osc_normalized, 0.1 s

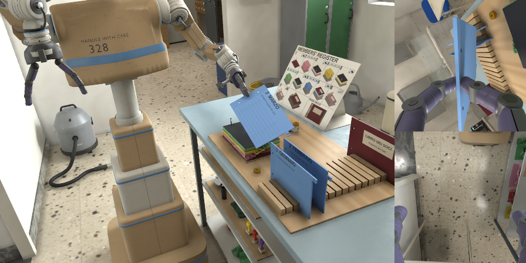R 469 -217 394, 0 0 -100, 0 100 0, 126, tips 0 -74 146, 0 74 147. L 390 418 224, 94 -10 -33, -26 41 -87, 0, tips 0 6 145, 0 -7 146. Base. Camera 1416 -106 679, -85 26 -46, 34 94 -10

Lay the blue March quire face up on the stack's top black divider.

[0.000, 0.000, 0.000, 0.000, 0.000, 0.000, -1.00, 0.000, 0.000, 0.000, 0.000, 0.000, 0.000, -0.086, -0.008, -0.046, -0.083, -0.062, 0.028, 1.00, 0.000, 0.000, 0.000, 0.000, 0.000, 0.000, 0.000, 0.000, 0.000]
